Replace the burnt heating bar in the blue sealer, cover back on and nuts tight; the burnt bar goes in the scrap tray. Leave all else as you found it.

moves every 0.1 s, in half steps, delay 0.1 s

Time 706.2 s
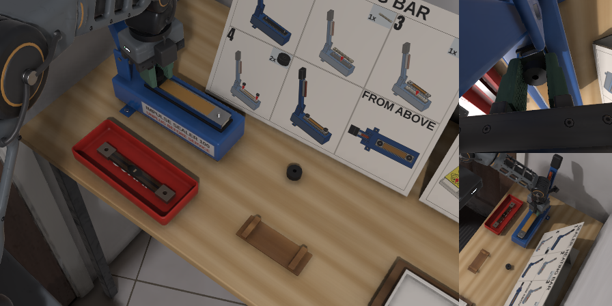C554 R470684421500600500582500558024e439602349

R500500500500568500507
R500500500500520500500
R500500500500462500500
R500500500500416500500
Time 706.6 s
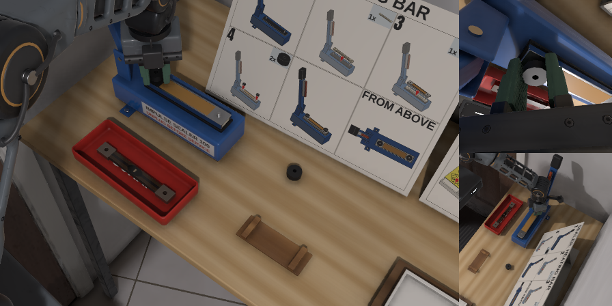C554 R470684421500600500599500513024e439602348

R500500500500394500500
R500500498500390500500
R500500498500390500500
R500500500500390500500
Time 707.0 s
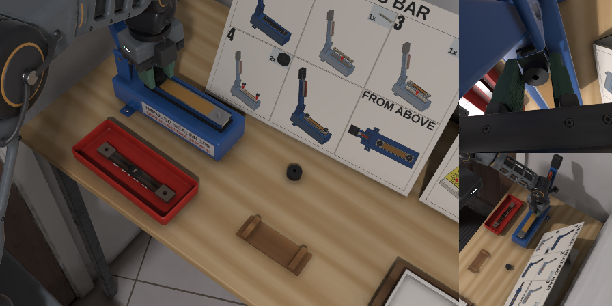C554 R470684421500600500568500573031e439602348

R500500500500390500500
R500500500500396500488
R500500500500432498500
R500500500500480498500
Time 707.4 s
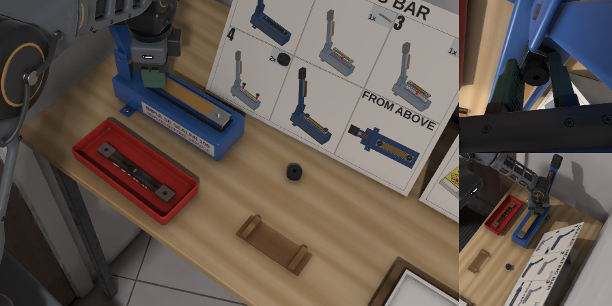C554 R470684420499600500497500600031e439602348

R500500500500538500500
R500500500500584502500
R500500498500606502500
R500500498500610500500
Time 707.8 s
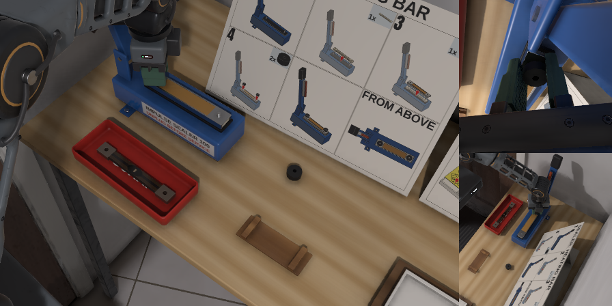C554 R469684421500600500515500599024e439602349

R500500498500610500500
R500500498500610500500
R500500498500610500500
R500500498500604500500
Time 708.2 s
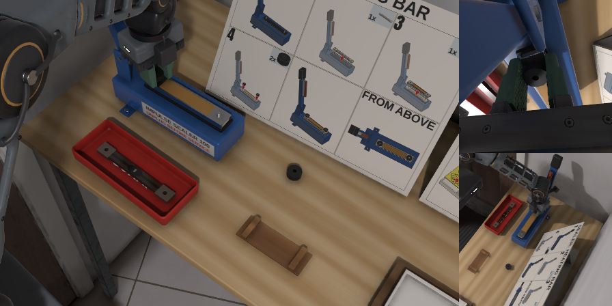C554 R469684421500600500581500558023e439602348

R500500498500566500500
hold
R500500498500504500500
hold
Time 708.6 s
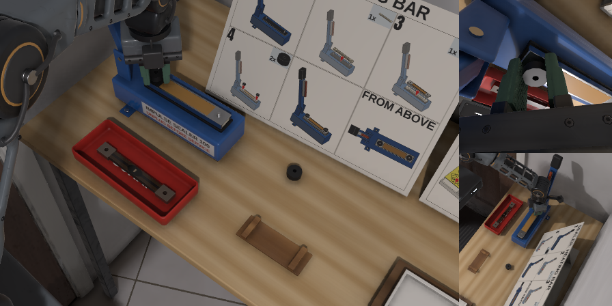C554 R470684421500600500599500513023e439602349

hold
R500500498500500500515
R500500498500494500508
R500500498500458500500
R500500498500416500500
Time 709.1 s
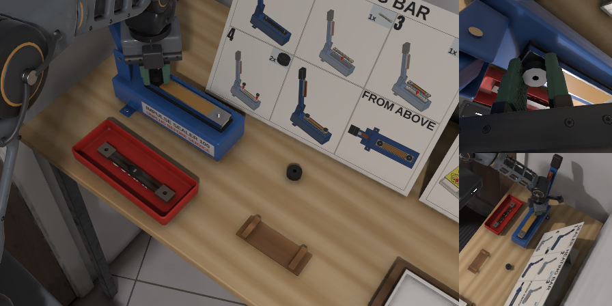C554 R470684421500600500599500513023e439602348

R500500498500394500500
R500498500500388500500
R500498500500388500500
R500500500500390498500
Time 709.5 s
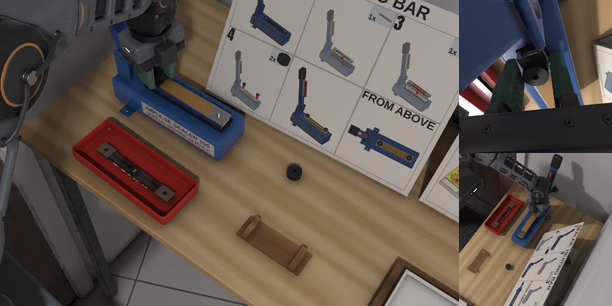C554 R470684420500600500568500573031e439602348

R500500500500390498500
R500500500500398500487
R500500500500434500500
R500500498498480500500
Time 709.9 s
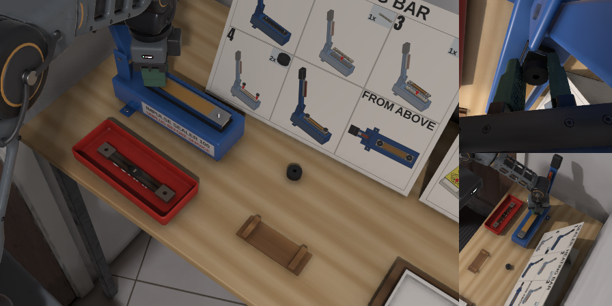C554 R470684421500600500497500600023e439602348

R499500498500538500500
R499500498500584500500
R498500500500606500500
R498500500500612500500
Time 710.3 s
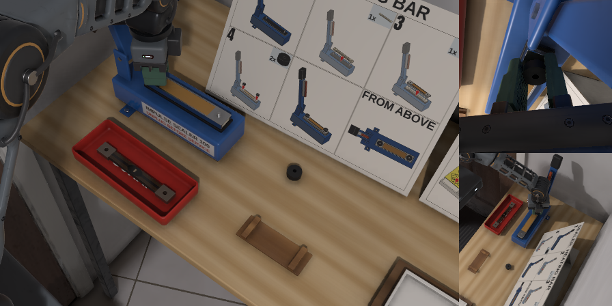C554 R470684421500600500515500599022e439602348

R500500500500612500500
R500500500500610502500
R500500500500610502500
R500500500500602500515
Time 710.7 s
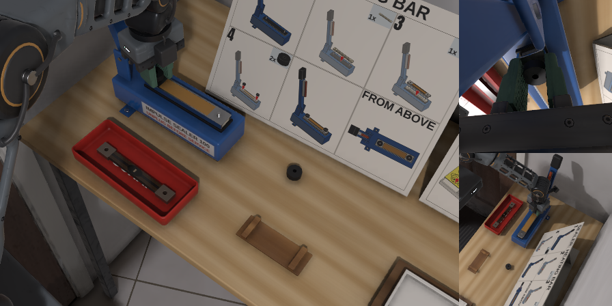C554 R470684421500600500582500558022e439602348

R500500500500568500508
R500500500502522500500
R500500500500462500500
R500500500500416500500
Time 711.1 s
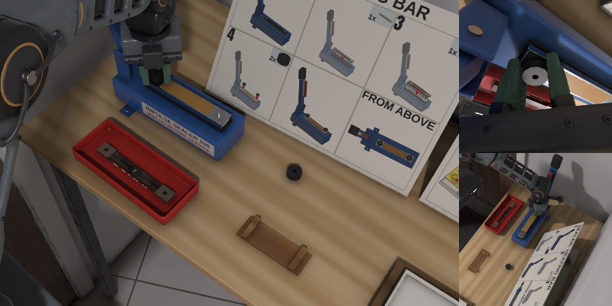C554 R470684421500600500599500513030e439601348

R500502500500394500500
R500500498500390500500
R500500500500390500500
R500500500500390500500
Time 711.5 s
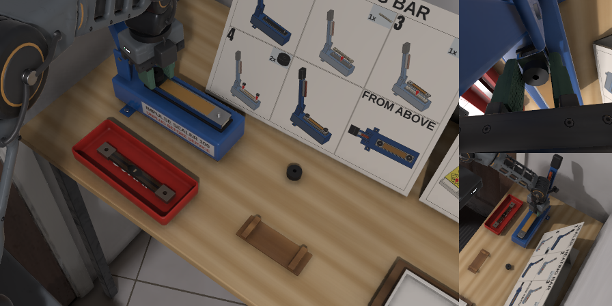C554 R470684420500600500569500573030e439601348

R500500500500390498500
R500500500500396498488
R500500500500432500500
R500500500500480500500
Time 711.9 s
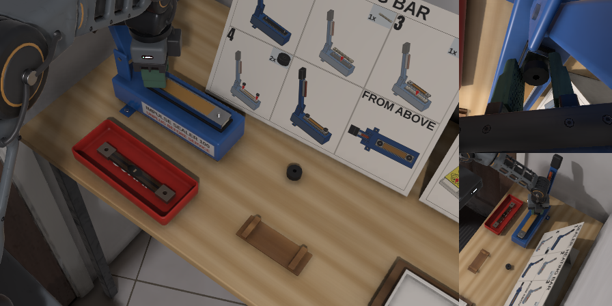C554 R470684421500600500497500600030e439601348

R500498500500538500500
R500498498500584500500
R500498498500606500500
R500500498500610500500
